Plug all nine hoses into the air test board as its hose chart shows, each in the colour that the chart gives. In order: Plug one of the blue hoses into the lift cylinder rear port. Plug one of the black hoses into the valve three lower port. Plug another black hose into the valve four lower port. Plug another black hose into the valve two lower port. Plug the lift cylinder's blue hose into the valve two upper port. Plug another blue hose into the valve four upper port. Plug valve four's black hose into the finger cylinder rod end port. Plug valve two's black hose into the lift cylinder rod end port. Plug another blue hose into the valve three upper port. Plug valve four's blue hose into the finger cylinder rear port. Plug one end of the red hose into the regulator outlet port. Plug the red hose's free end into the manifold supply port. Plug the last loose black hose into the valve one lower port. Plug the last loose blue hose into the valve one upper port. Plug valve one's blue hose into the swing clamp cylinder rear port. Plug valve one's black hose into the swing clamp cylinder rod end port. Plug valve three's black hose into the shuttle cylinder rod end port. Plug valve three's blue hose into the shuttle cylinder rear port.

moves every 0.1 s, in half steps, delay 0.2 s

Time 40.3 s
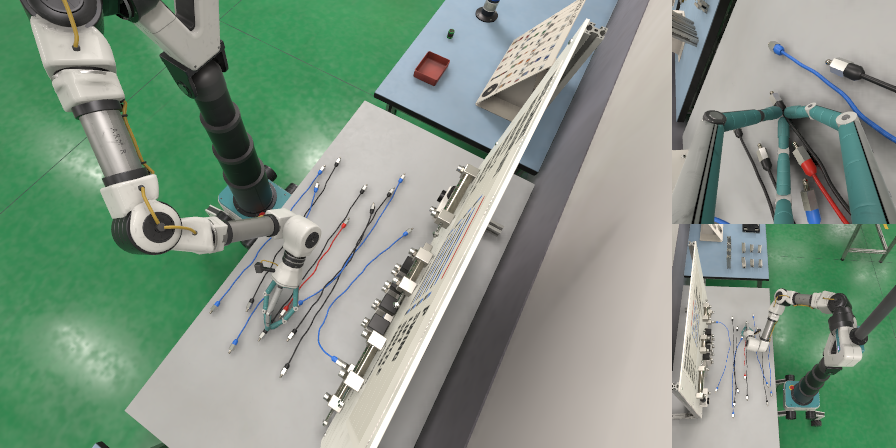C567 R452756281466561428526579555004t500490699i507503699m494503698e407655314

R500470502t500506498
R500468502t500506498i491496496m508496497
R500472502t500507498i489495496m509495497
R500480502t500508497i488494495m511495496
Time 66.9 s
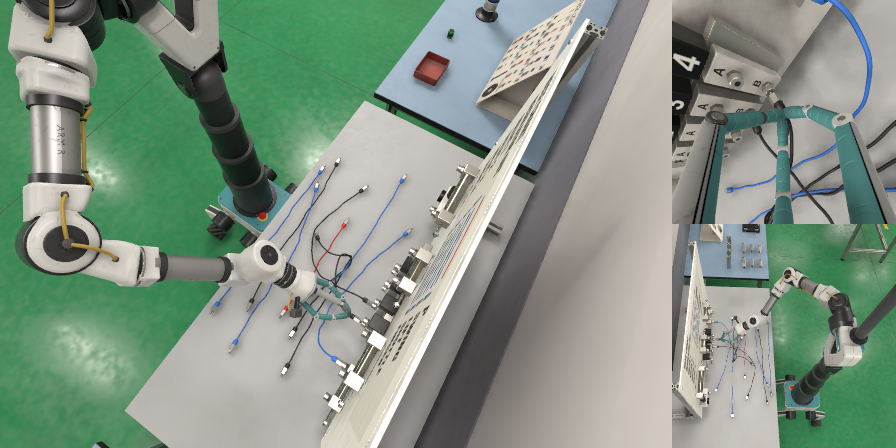C567 R506738287570565472440576526000t500496697i505501700m495501700e385635299

R513492494
R518492490
R520490489
R522488485
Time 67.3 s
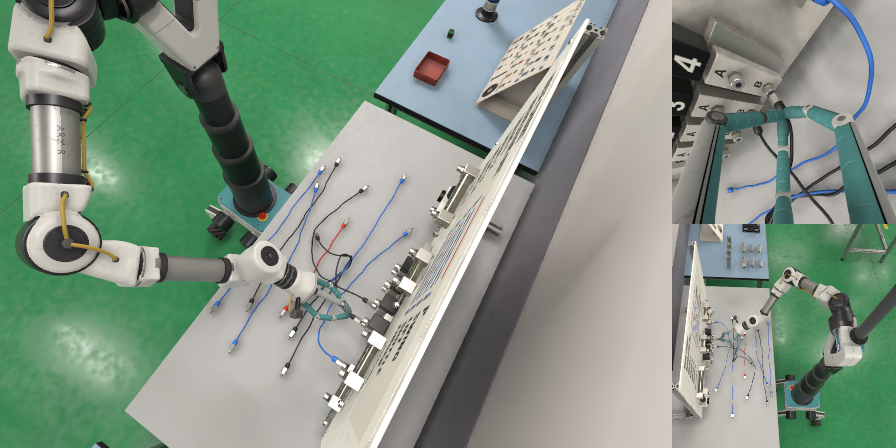C567 R506738287570565472440576526000t500496697i505502700m495501700e385635299

R525486483
R527486484
R527486484
R526488488i474484486
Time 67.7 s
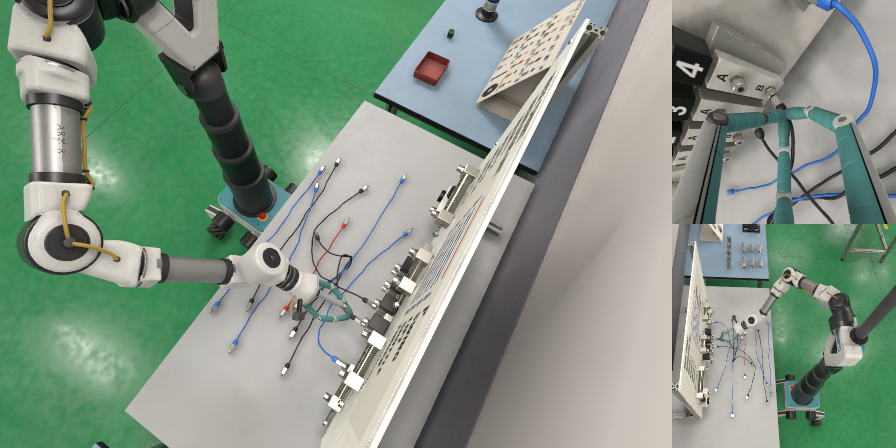C567 R507737286570566472440575526000t500498696i505504700m495504700e386634299

hold
hold
hold
R513490496
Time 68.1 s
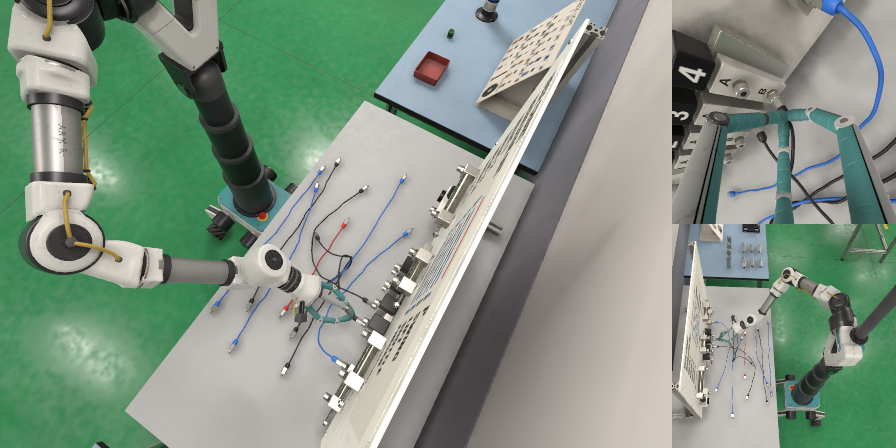C567 R509737285570566472439575526000t500499696i504506699m494503700e387634299

R506492499
R502496502
R495498507
R493498509
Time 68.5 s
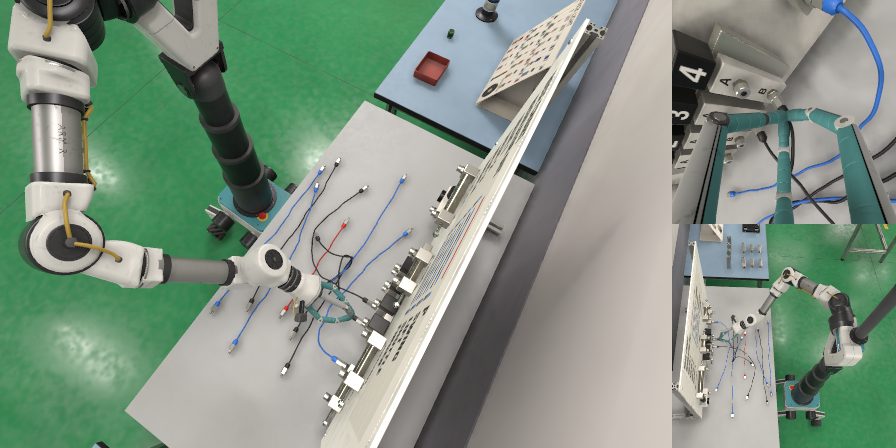C567 R509737285570566472440575526000t500499696i504506699m494503700e387634299

hold
R497496506
hold
hold
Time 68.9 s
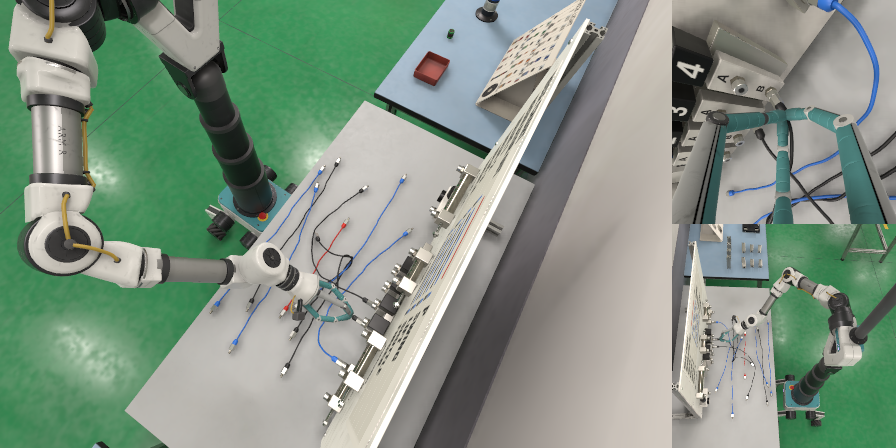C567 R508737286570565472440576526000t500498696i504504699m494501700e386635299

R500496502t500509496i477485488m526487487
R502496502t500504498i485490492m518492491
Rt500495501i499498497m504500496
R504496503t500489503i508504500m494506499
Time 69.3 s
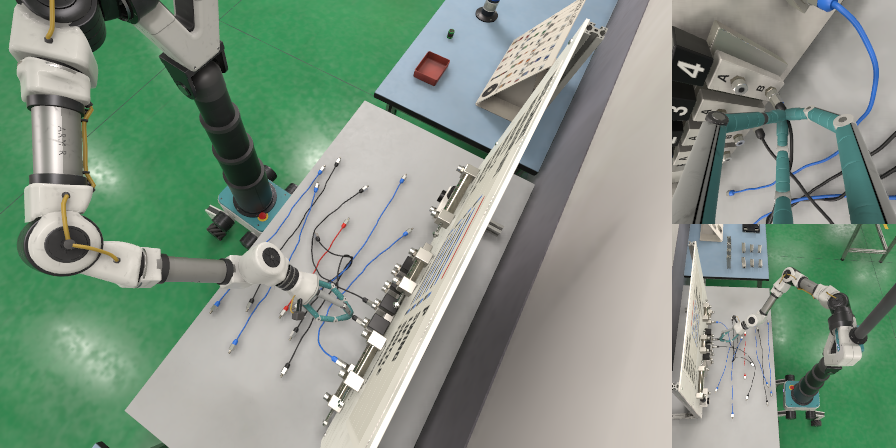C567 R507737286571565471440576525000t500497696i504504699m494501700e385635299

Rt500489503i509504501m493508500
Rt500493502i509504501m493508500
Ri504502501m496503501
Ri501500500m499500500
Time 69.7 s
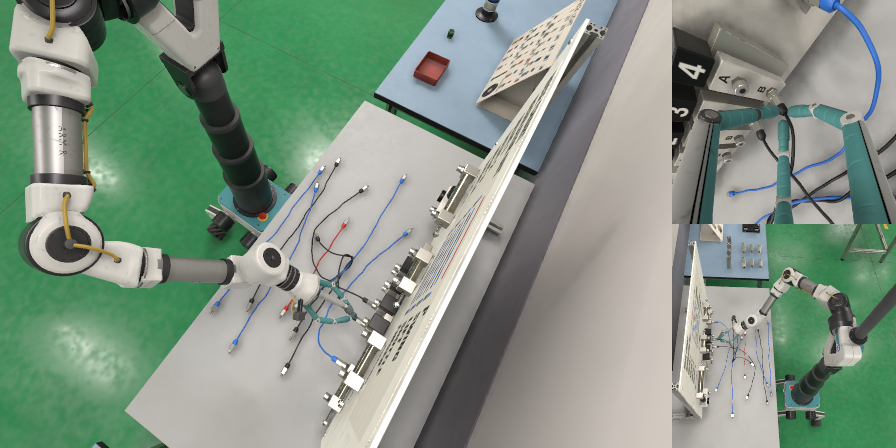C567 R508737286571565471440576525015t500485699i512507699m488507699e386635299

Ri499499500
hold
hold
hold
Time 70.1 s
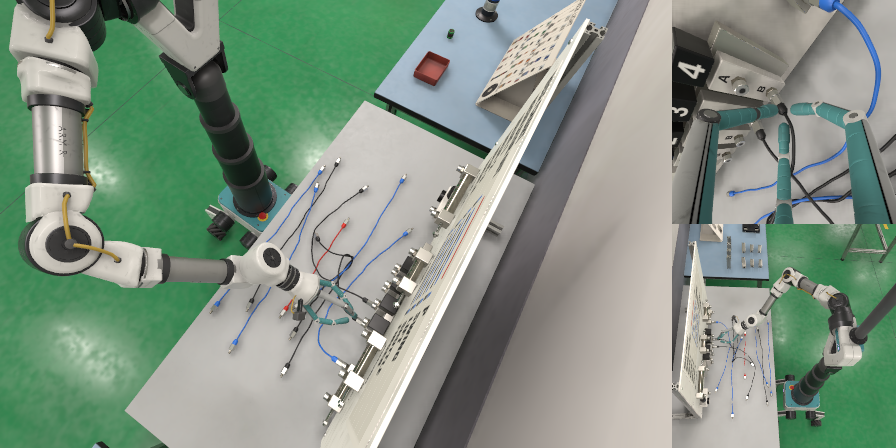C567 R508737286571565471440576525019t500485699i514508700m486508699e386635299

hold
hold
R495490505t500498500i501501500m499501500
R489482508t500495500i504502500m497502500
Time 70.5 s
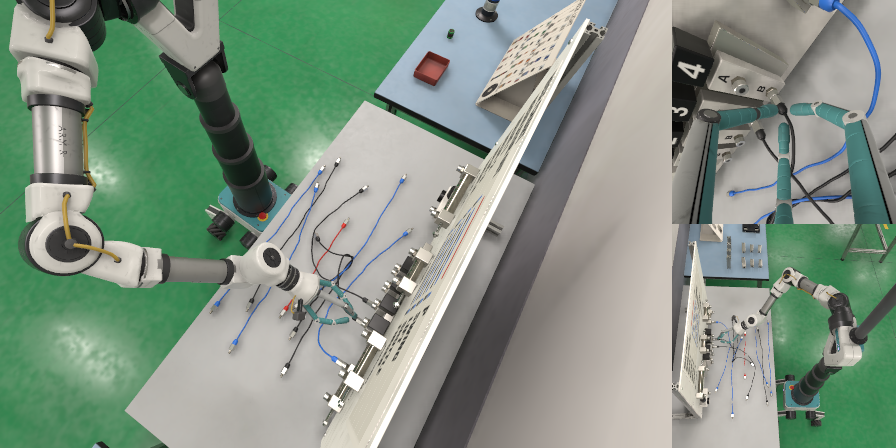C567 R508737286571565471440576525019t500485699i514508700m486508699e386635299

R480470515498496500500t500496500
R473460520498492502500
R468454524496482501500
R468450528494472501500
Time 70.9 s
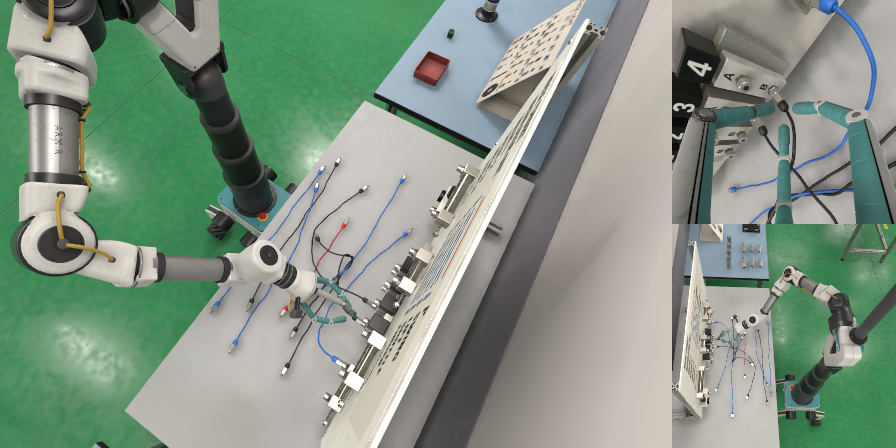C567 R506734287571565472440576525026t500480699i517510700m484510699e384633299

R470450528490464501500
R472450528488458500500
R474452529488454500500
R476454529488452500500
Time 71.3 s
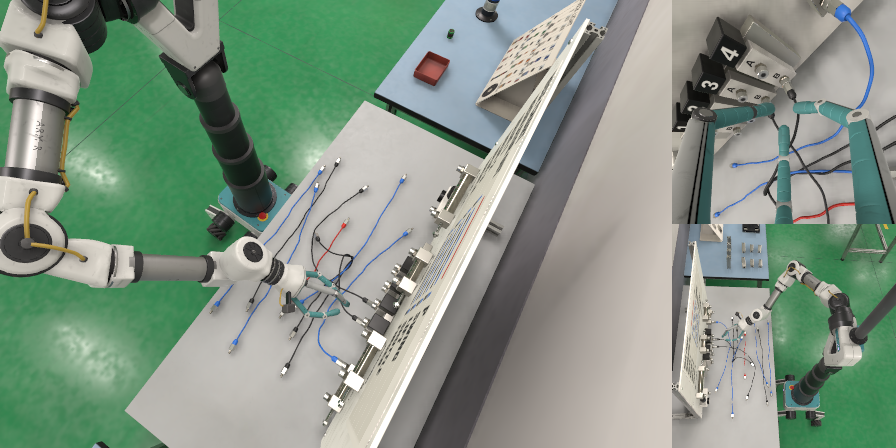C567 R501727291574564480437576512027t500480699i518510700m483510699e377627297

R477462531488452500500
R479470533488454500500
R483476534488454500500
R485480536488452500500
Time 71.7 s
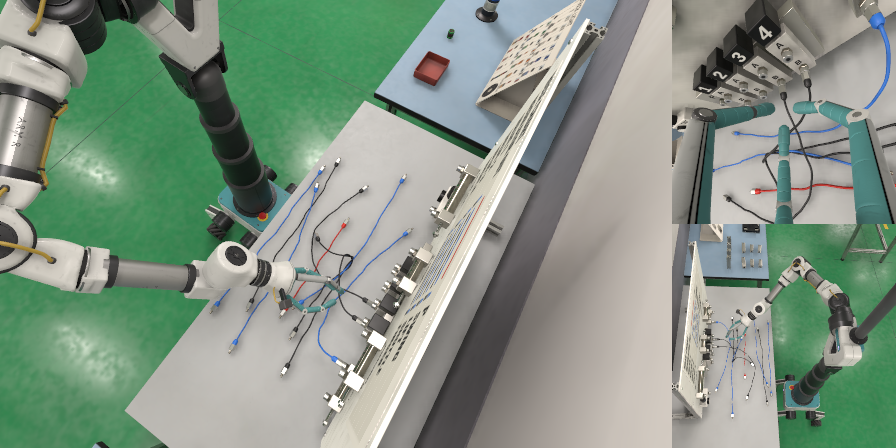C567 R497720297577563496436576490027t500480699i518510700m483510699e368624297

R487482536488452500500
R487484536490452501500
R486486538490454501500
R488486539488454500500
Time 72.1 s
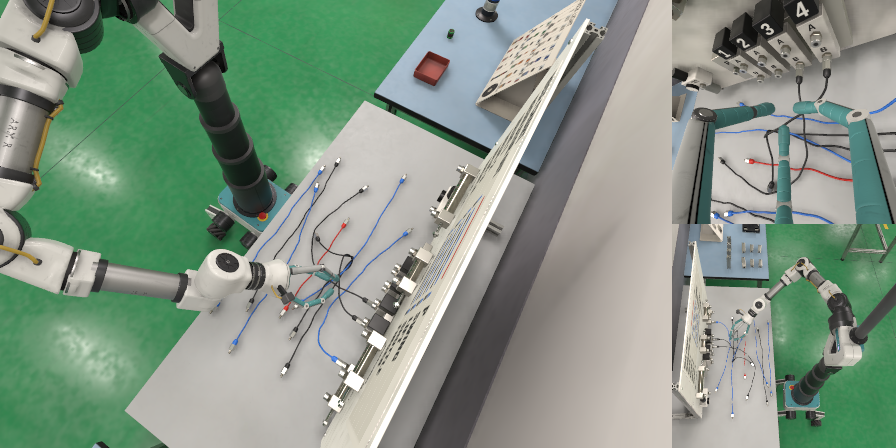C567 R495718303576564512442575468027t500480699i518510700m483510699e362627299

R488486539488454502500
R490486539488452502500
R490486539488452502500
R490488539488452500500
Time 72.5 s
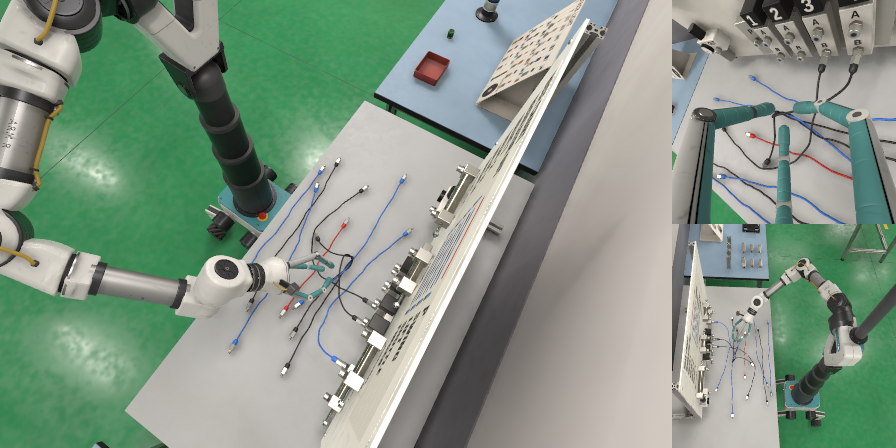C567 R492716310570566526452571449027t500480699i518510700m483510699e361629300

R489492535488454500500
R489496535488454500500
R489504531488454500500
R492510527488454502500
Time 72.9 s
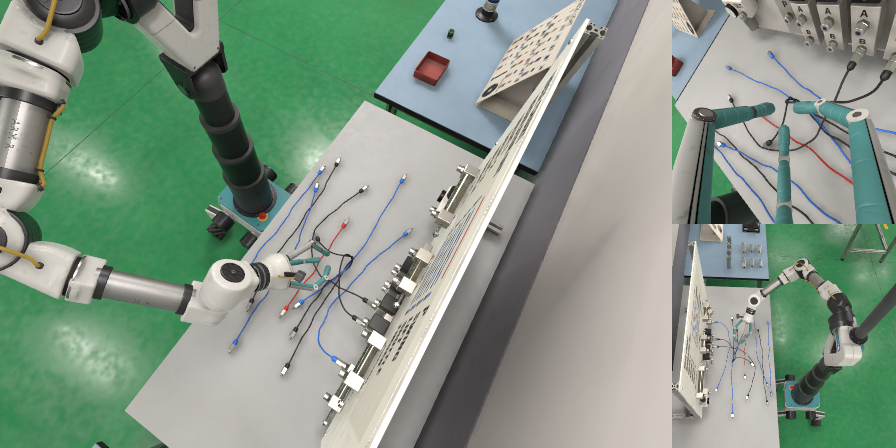C567 R490715317561569539468567433027t500480699i518510700m483510699e364629299

R492514527488452502500e547506495
R490516525488454502500
R490516527488452502500
R490518527488454502500
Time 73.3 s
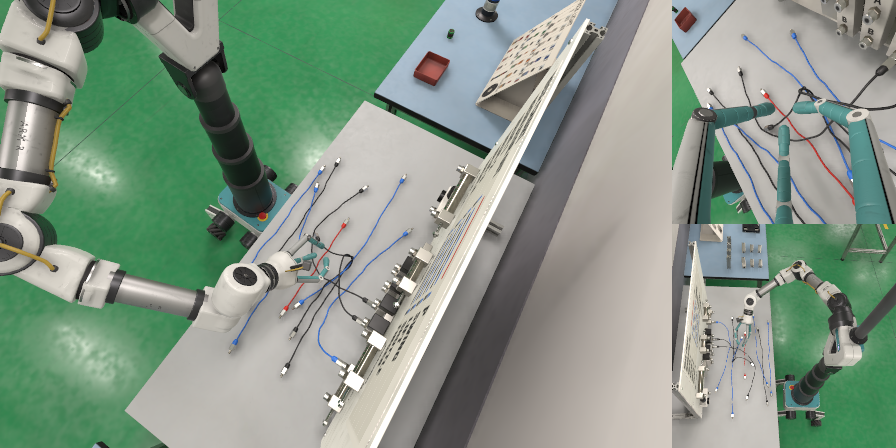C567 R488717321549572549487562422027t500480699i518510700m483510699e370630299

R492516527488454500500
R490518527488454500500
R492518529488454500500
R493522531488454502500
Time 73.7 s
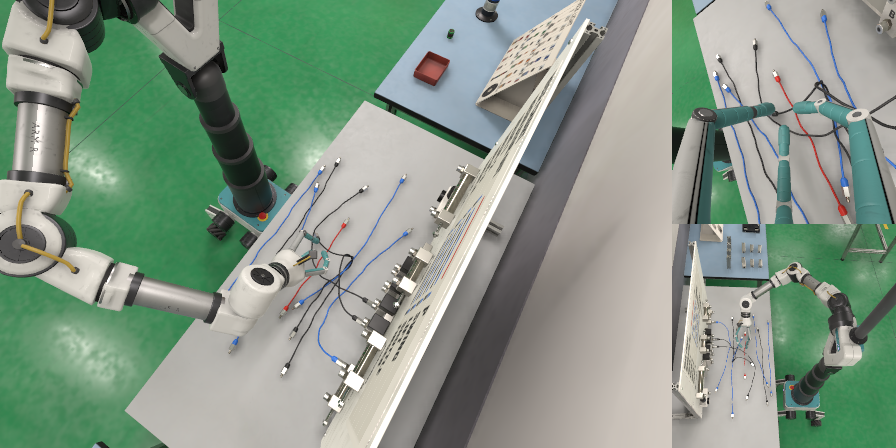C567 R485721326535576555508556418027t500480699i518510700m483510699e377631298

R499530534488458502500
R503534535490464503500
R504534531492472501500
R504526525494480501500
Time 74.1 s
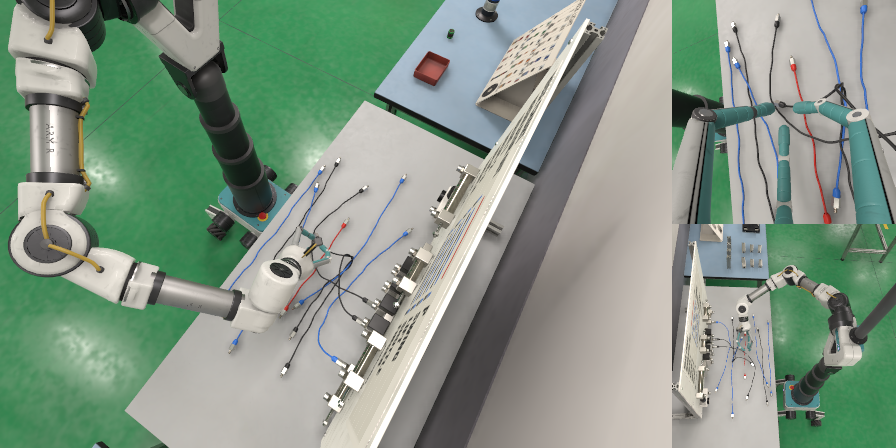C567 R484726331520580557529551419027t500480699i518510700m483510699e386633298

R502516516
hold
hold
hold
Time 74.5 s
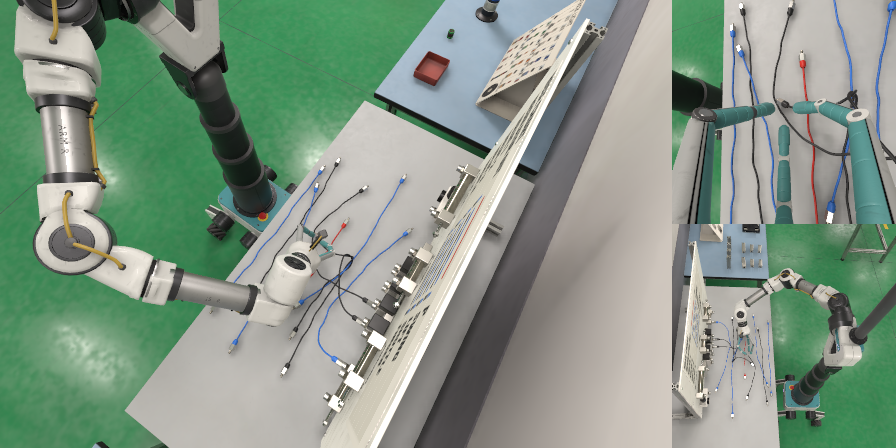C567 R484730334514581556537549421027t500480699i518510700m483510699e392635300

hold
R503512507
R505528511497500504500
R508550517495500507500
R509566520491498509500
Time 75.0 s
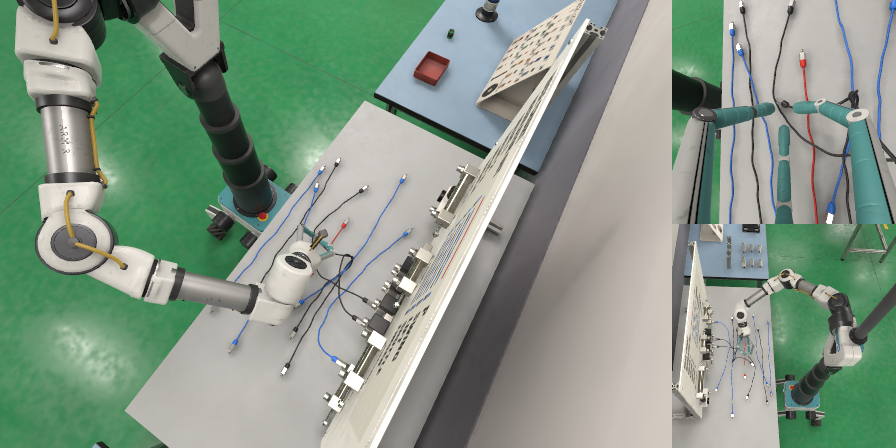C567 R484731334513582556537549421027t500480699i518510700m483510699e393635300

R511574522491498509500
R511572524491498509500e545528523
R509560523e536524519
R505546523495500503500
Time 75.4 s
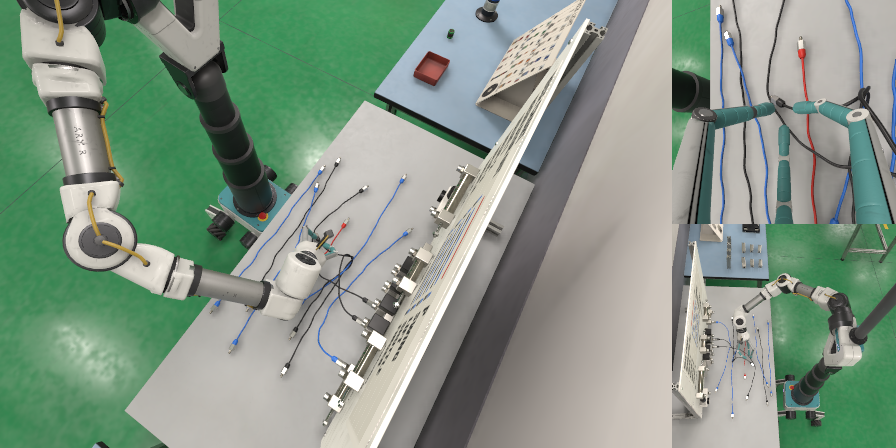C567 R485743337509584553536547419027t500480699i518510700m483510699e399640303

R501532518
R500522514
hold
R501504506
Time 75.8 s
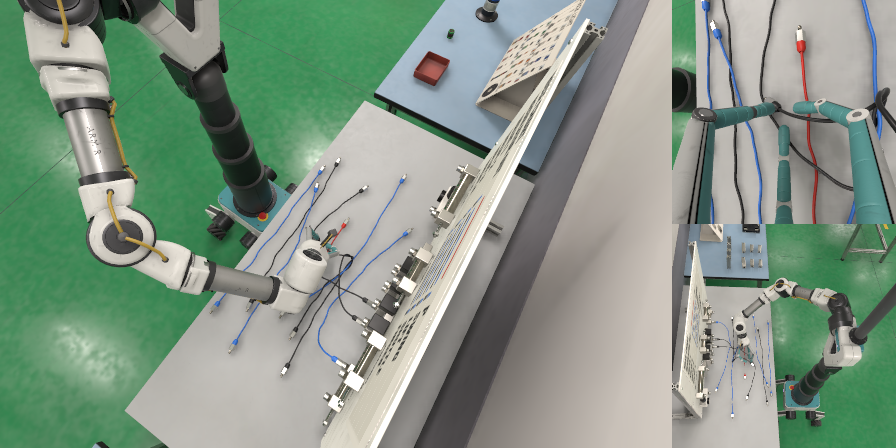C567 R486751340507585552535547419027t500480699i518510700m483510699e404643305

hold
R499498504
hold
hold
hold
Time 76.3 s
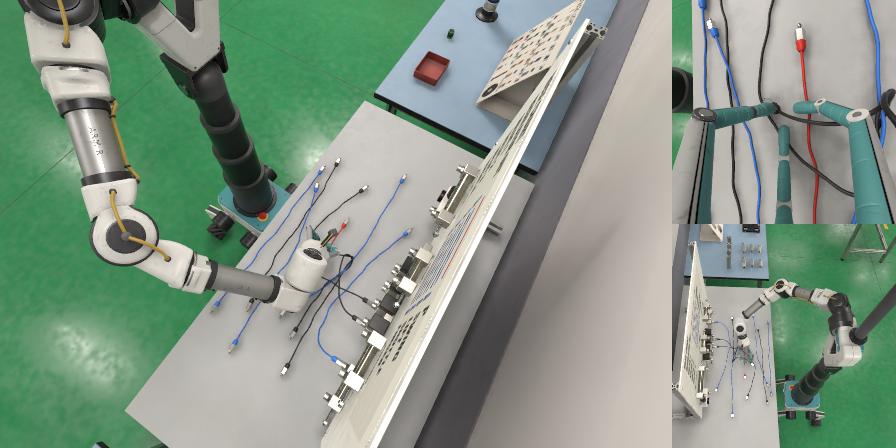C567 R486752341507586551535546418027t500480699i518510700m483510699e404644306

Rt500503500i497499500m502498500
Rt500508500i492496500m507496500
Rt500501499i497499499m502499499
Rt500508497i490494496m510494496
Rt500504500i497498500m503498500
Rt500502501m501499501
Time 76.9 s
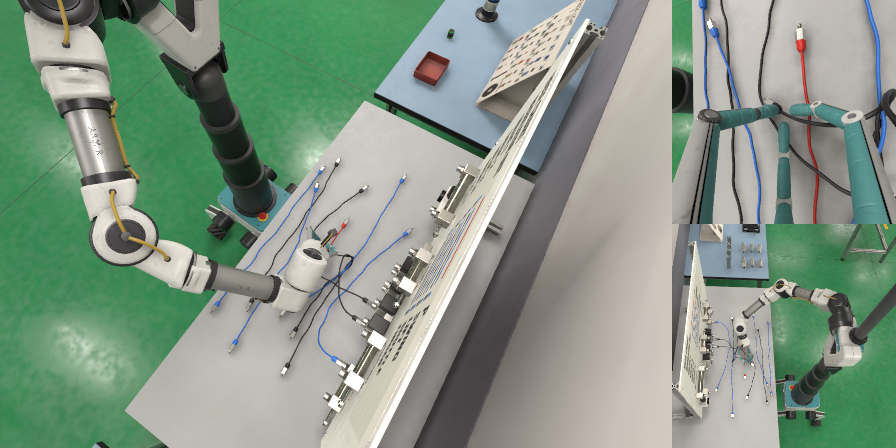C567 R486752341507586551535546418016t500486699i512507699m488507699e404644306

Rt500501502i500499502m500500503
Rt500502499i497498498m503498499
Rt500511496i487492494m513493494
Rt500518493i478487490m521488490
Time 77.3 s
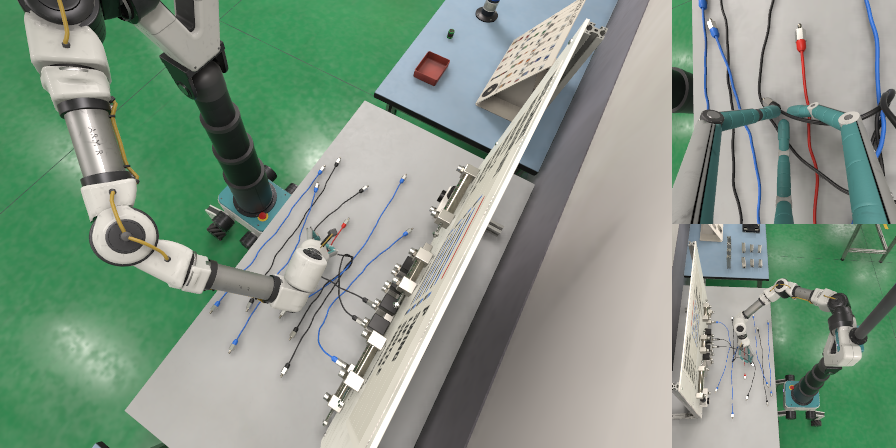C567 R486752341507586551535546418010t500488699i509506700m490505699e404644306

Rt500518493i479487490m519489491
Ri480488491
hold
Rm518490492
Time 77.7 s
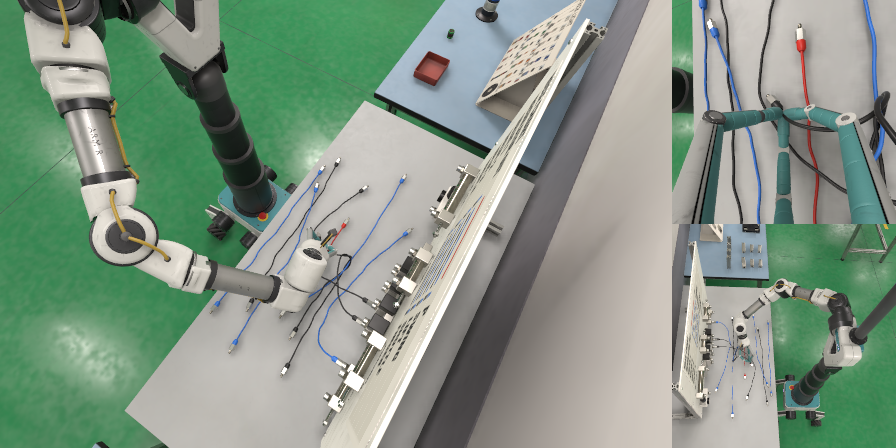C567 R486752341507585551535546418000t500492698i504503697m497501696e404644306

hold
hold
hold
R499494504500502500500
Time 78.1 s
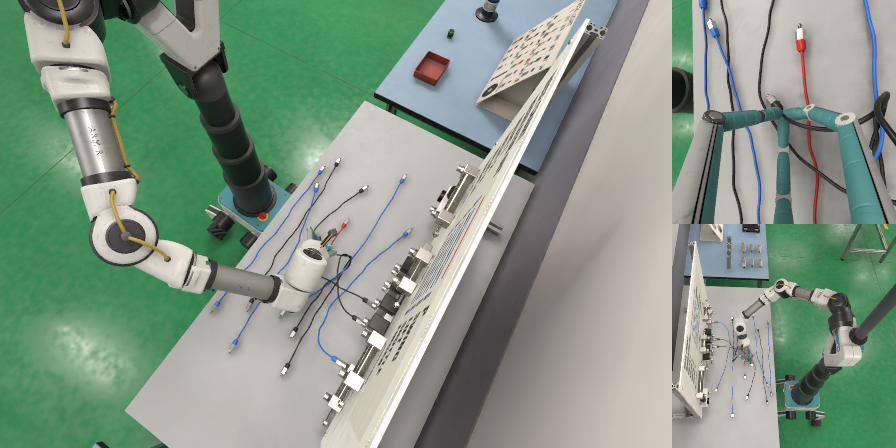C567 R486752341507585551535546418000t500492698i504502697m496501696e404644306

R499488504500504500500
R499482504502510498500
R501478506505518497500
R501478508507530495500
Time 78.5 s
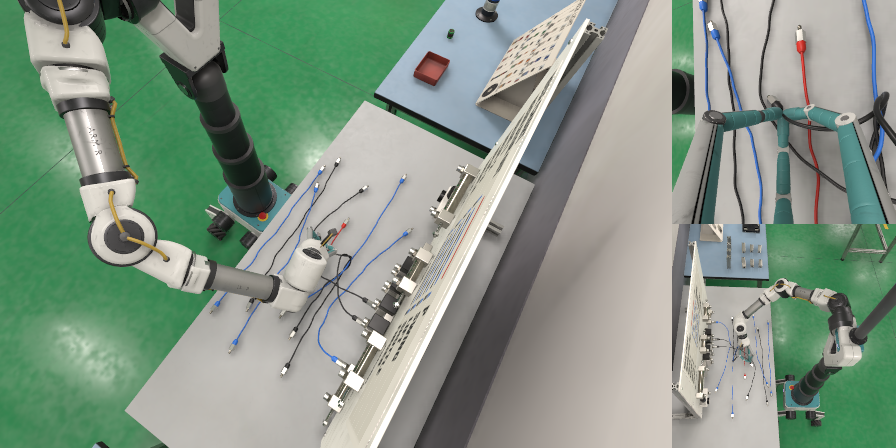C567 R486751341507585552534547418000t500492698i504502697m496501696e404644306

R502480512509538495500
R502482514511544494500
R504482515513546494500
R502484514513548494500
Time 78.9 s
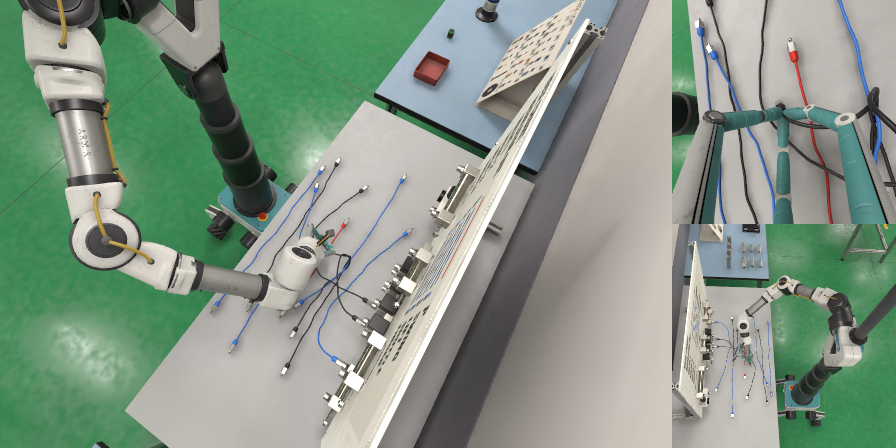C567 R487748342518583553521549415000t500492698i504502697m497501696e397643304

R504482515513548494500
R504484517513548494500
R504484517513546492500
R504484517513546492500
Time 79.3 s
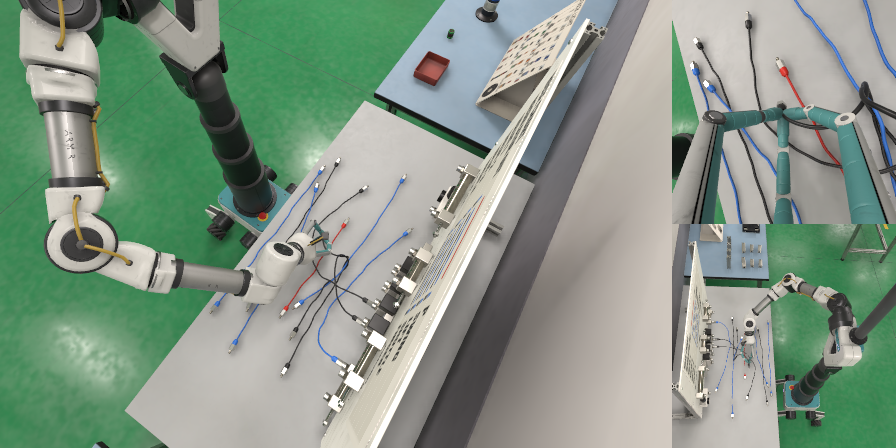C567 R489745344535578551500555416000t500492698i504502698m497501696e387644303

R506482517513546492500
R510480518513546492500
R514480518514546490500
R518478519514546488500
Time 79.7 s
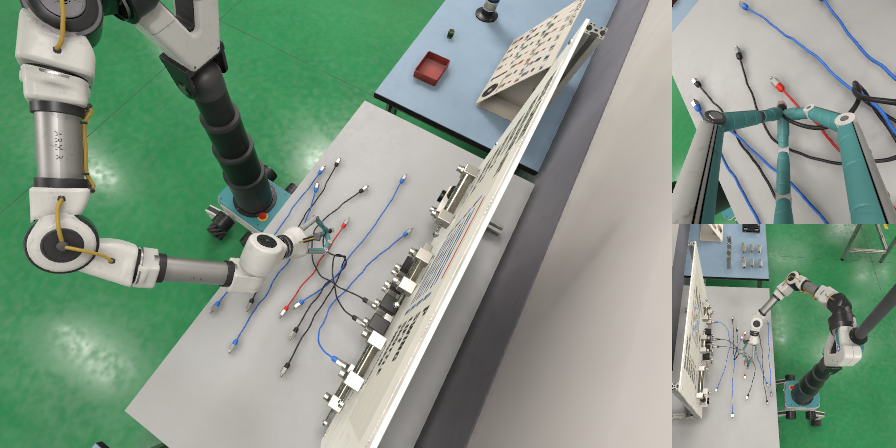C567 R491742346551573546481561423000t500492698i504502698m497501696e379644304

R521476519514546486500
R522476517514546486500
R524476518514546486500
R523476520514546486500
